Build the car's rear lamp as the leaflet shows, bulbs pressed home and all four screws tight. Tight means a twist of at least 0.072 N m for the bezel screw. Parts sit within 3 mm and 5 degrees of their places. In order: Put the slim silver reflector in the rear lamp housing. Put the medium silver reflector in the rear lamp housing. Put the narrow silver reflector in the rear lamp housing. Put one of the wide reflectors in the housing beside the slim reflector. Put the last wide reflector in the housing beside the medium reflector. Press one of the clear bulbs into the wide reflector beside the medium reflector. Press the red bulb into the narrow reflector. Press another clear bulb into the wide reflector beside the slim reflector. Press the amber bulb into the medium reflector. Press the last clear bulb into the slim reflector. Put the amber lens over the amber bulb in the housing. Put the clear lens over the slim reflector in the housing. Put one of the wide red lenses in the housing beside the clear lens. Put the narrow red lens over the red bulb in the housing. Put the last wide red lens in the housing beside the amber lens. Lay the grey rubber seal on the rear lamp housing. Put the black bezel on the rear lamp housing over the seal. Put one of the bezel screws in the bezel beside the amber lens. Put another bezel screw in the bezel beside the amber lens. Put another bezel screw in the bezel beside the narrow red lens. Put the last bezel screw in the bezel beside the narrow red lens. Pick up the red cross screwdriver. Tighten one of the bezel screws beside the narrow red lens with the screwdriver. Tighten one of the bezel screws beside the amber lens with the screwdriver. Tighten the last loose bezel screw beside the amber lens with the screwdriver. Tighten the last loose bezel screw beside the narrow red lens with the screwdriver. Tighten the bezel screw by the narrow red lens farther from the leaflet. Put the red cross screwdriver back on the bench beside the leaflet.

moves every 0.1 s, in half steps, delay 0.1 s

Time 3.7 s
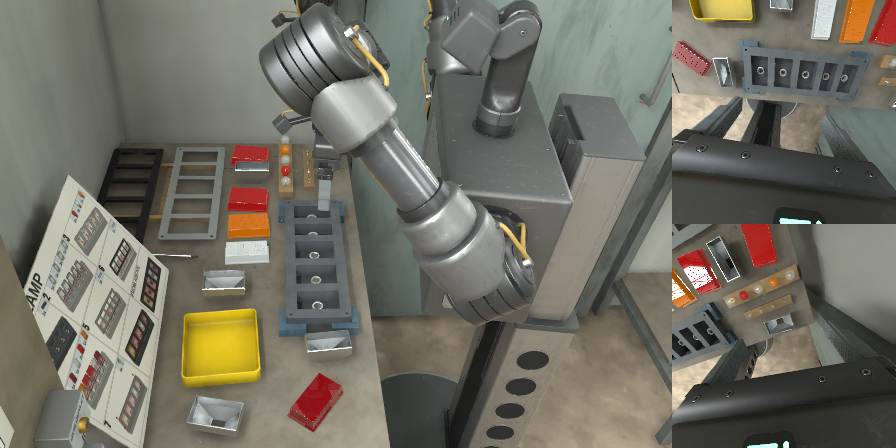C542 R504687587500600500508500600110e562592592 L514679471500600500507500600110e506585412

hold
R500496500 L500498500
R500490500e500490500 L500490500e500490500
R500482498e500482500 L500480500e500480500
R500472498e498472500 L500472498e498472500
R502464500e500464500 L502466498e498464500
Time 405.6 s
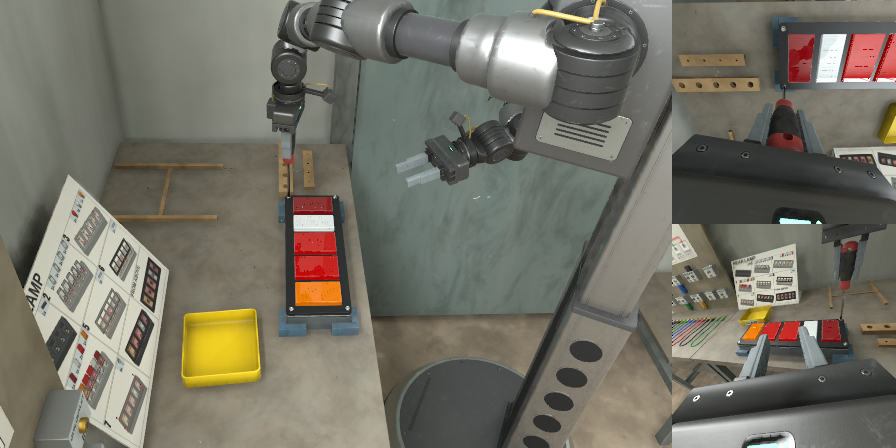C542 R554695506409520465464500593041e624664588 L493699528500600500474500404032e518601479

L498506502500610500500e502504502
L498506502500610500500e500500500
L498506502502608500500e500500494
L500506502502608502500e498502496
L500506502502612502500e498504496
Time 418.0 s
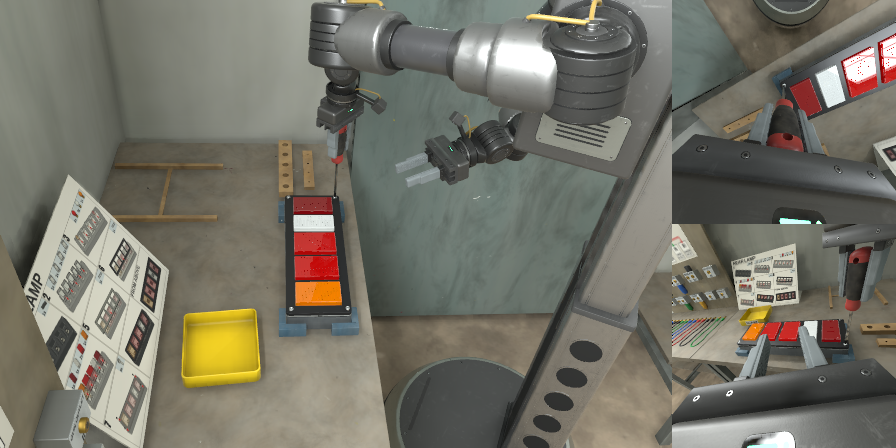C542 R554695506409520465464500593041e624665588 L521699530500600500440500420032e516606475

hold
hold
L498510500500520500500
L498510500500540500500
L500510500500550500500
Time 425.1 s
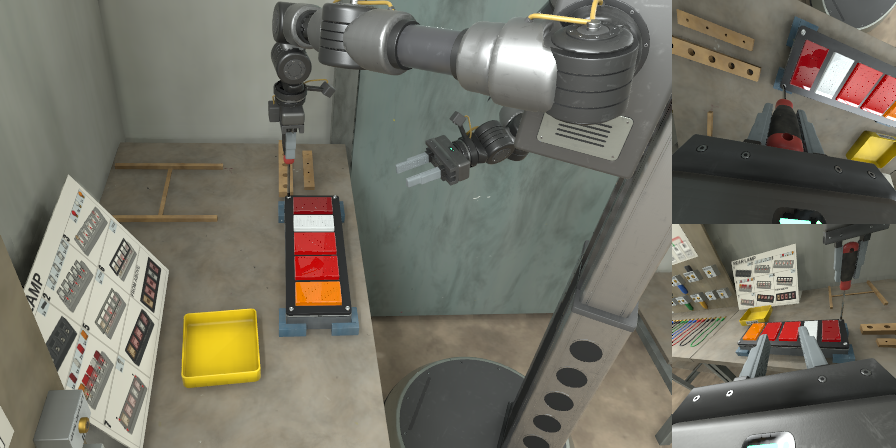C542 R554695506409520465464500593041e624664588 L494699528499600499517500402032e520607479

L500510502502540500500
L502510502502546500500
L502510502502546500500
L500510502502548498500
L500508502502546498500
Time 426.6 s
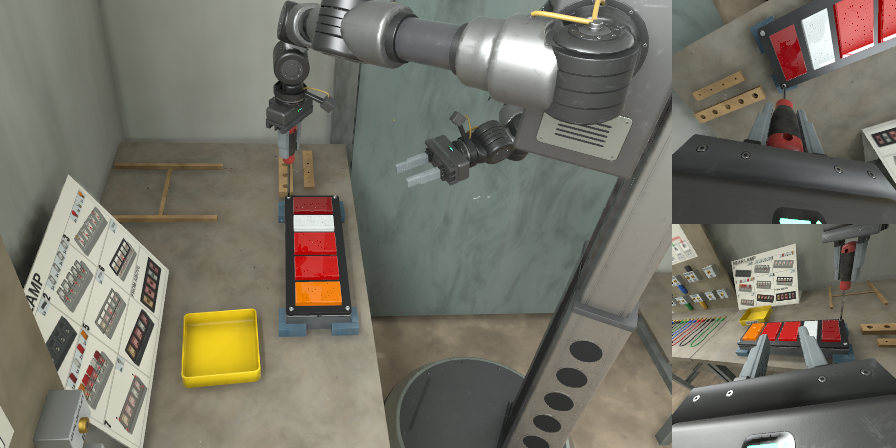C542 R554695506409520465464500593041e624664588 L494699528499600500447499415032e518603479

L500508502502518498500
L498500500500498500500
hold
hold
hold
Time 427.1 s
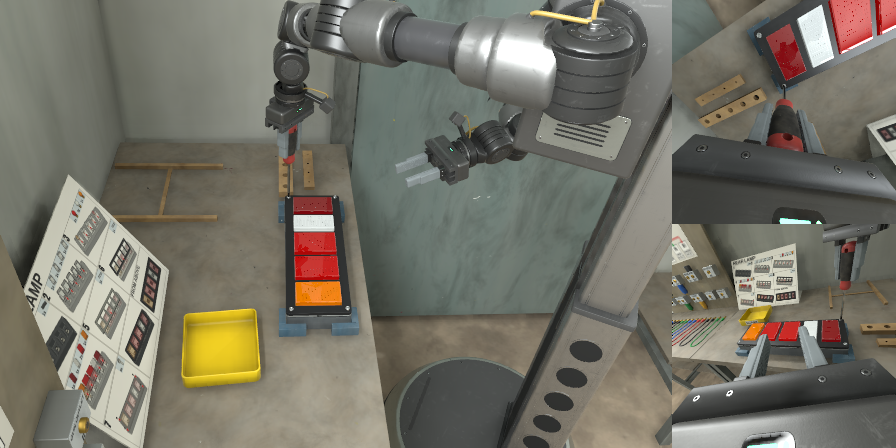C542 R554695506409521465464500593041e624664588 L494699529499600500443499418032e518603479

L500500500
hold
L500494500500492500500
L500488500500486498500
L500480498500490498500
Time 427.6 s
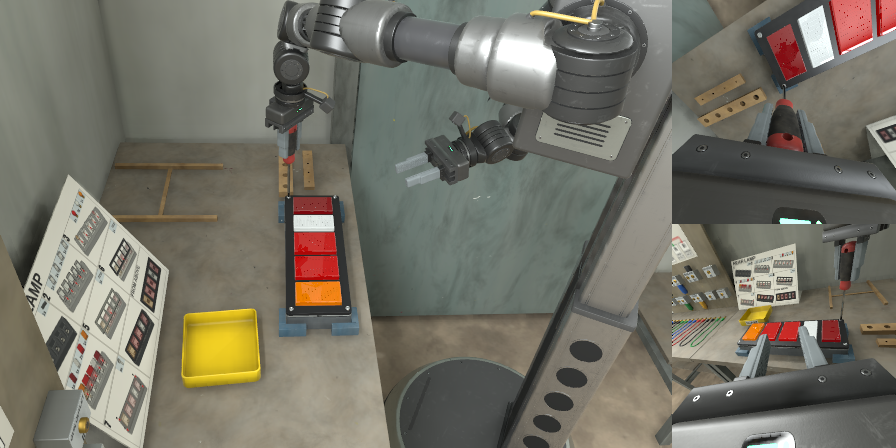C542 R554695506409521465464500593041e624664588 L494699529499600500445499417032e518603478

L500474496
L501476484
L504482470
L505488452
L506494432
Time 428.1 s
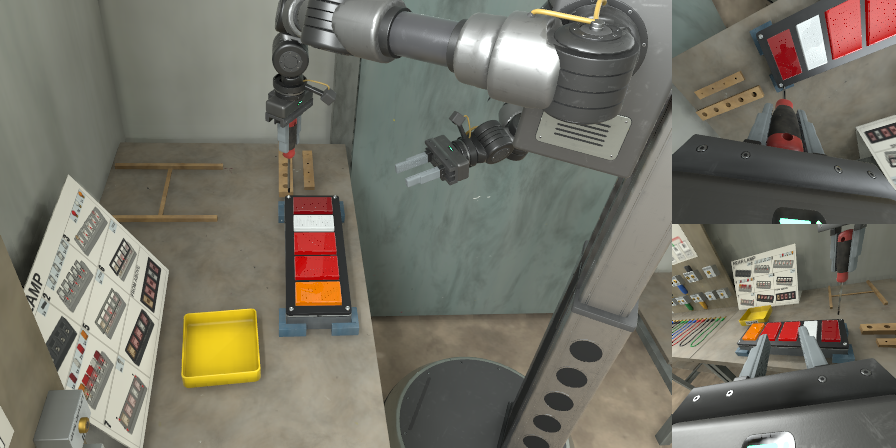C542 R554695506409520465464500593041e624664588 L494693525500600500448500414032e513598473

L507498411500502500500
L508500397
L509502391500502498500
L509500387500502498500
L509500387500502498500
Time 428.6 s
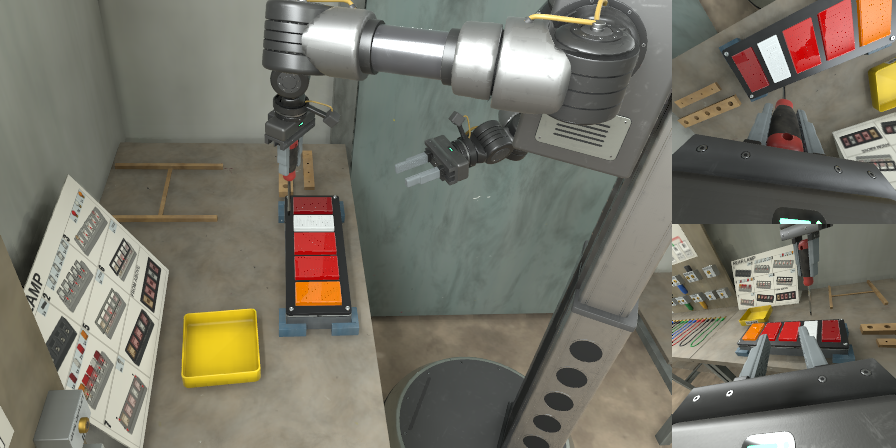C542 R554695506409521465464500593041e624664588 L495693502499600500447500415032e499596448

L509500387500504498500e480488397
L507500387
L505500389500502500500
L507500387498502500500
L509500389
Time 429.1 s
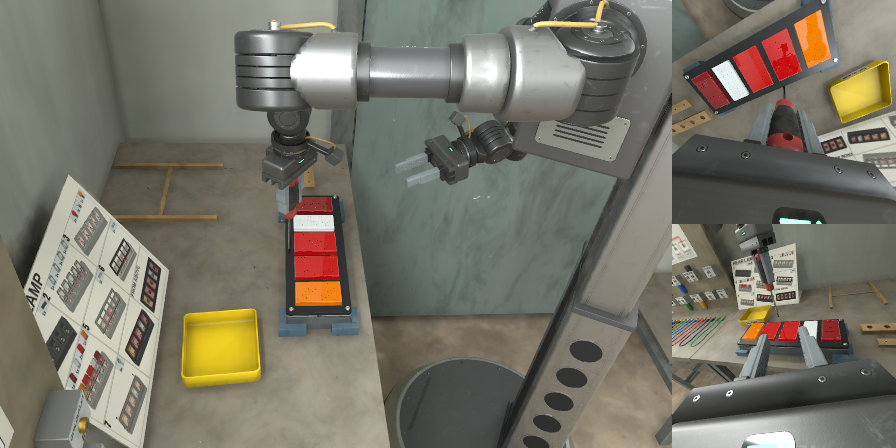C542 R554695506409521465464500593041e624665589 L497693471500600501445500416032e494594418

L508500399500502500500
L507500413500502500500
L506500434
L505500456
L502500474e507494476
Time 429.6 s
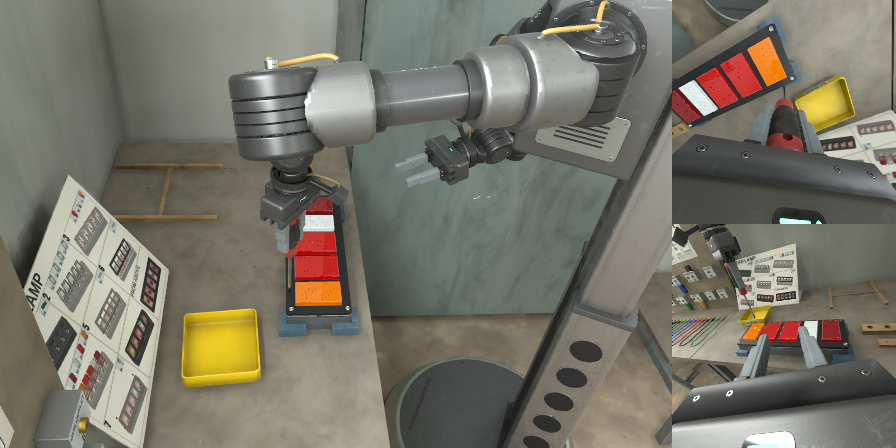C542 R554695506409521465464500593041e624665589 L498693447499600500444500417032e497593394

L501500486500502500500e503492488
hold
L500500498
L500500500
hold
hold
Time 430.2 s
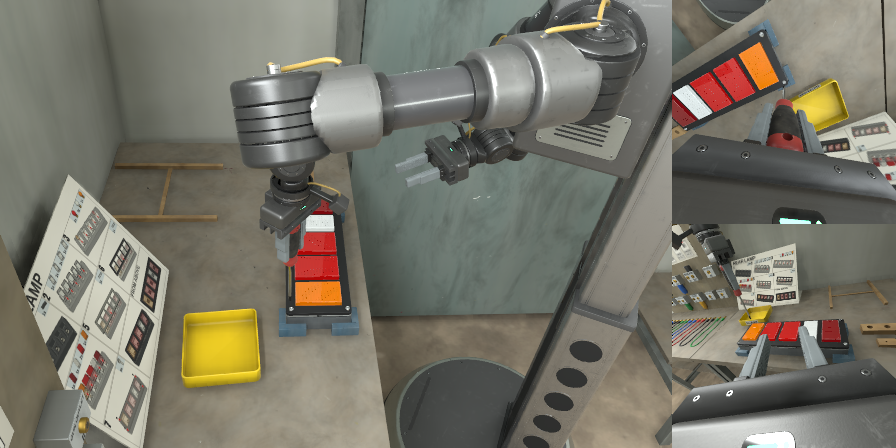C542 R554695506409521465464500593041e624664588 L499693442500600500443500418032e498592391

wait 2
L502504500500504500500
L504510498500510500500
L504516498500516500500
L502518500500518500500
L502516500500516500500
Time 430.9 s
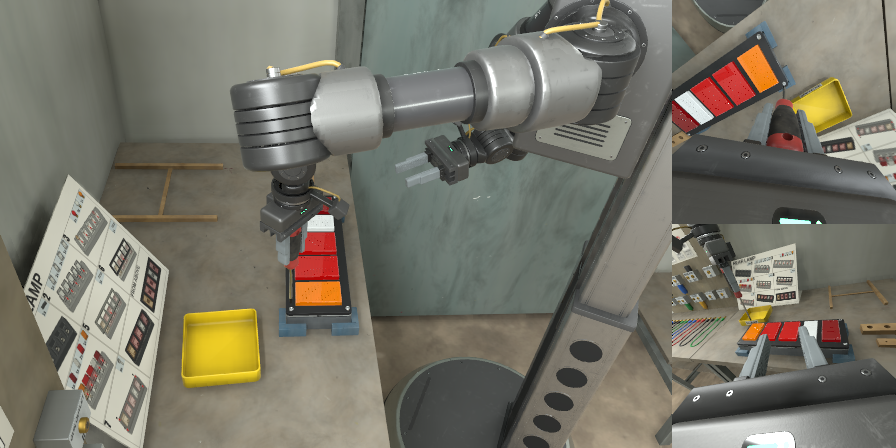C542 R554695506409521465464500593041e624664588 L499695442500600500438500422032e498593391

L502512500500512500500
L502508500
L500508500
L500510500
L500510500
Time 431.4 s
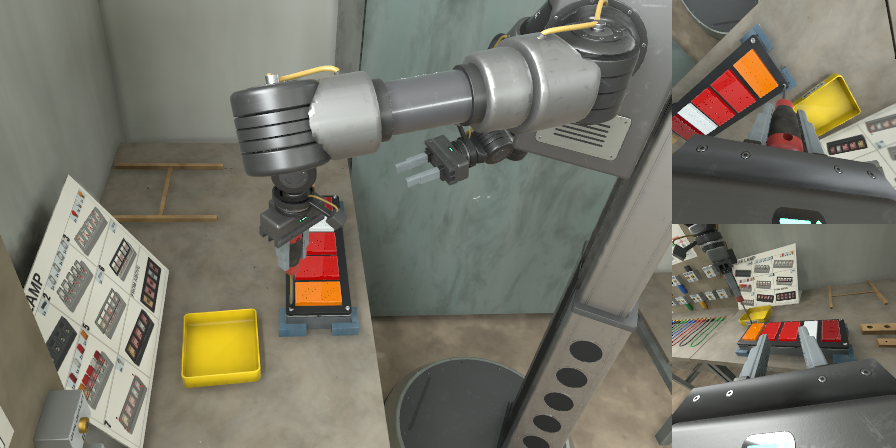C542 R554695506409521465464500593041e624664588 L499699442500600500431500427032e498595391

hold
L500510500
hold
hold
L500510500500522498500
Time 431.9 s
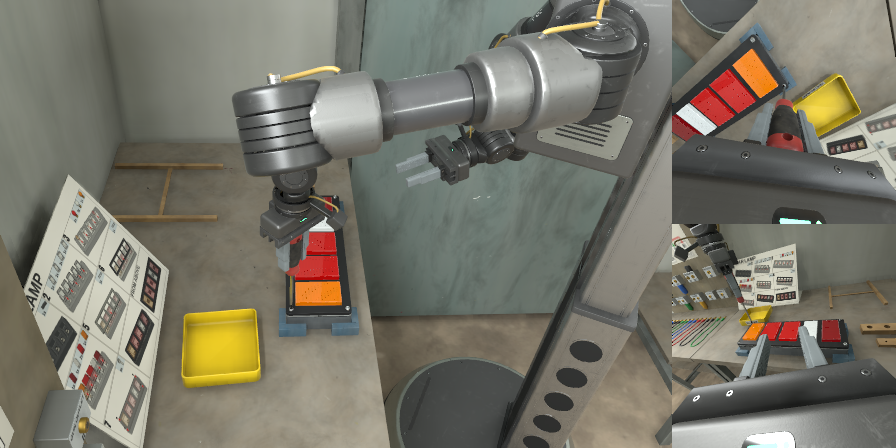C542 R554695506409520465464500593041e624664588 L499699442499600500431500427032e498596392

L500510500500542498500
L500510500500550500500
L500510498500548500500
L500510498502536500500
L500510498502524500500
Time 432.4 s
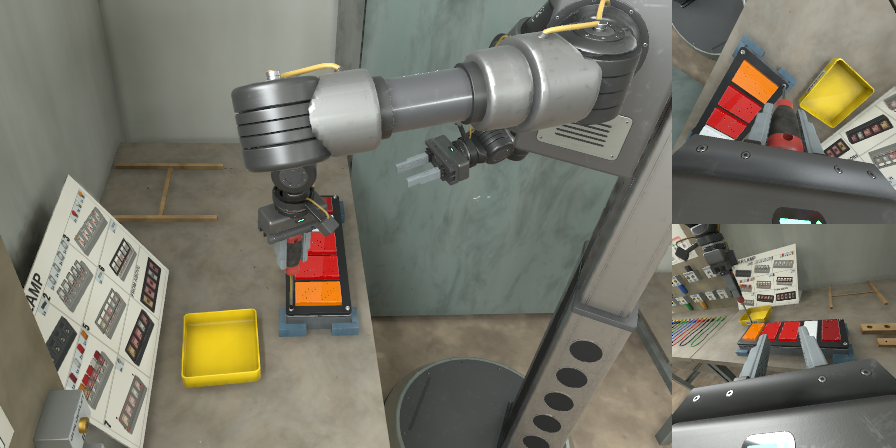C542 R554695506409520465464500593041e624664588 L499699443500600500412499453032e497595393

L500510498500518500500
L500510500500518500500
L500510500500518500500e498498504
L500510500500518500500e498500506
L500510500500518500500e498500506
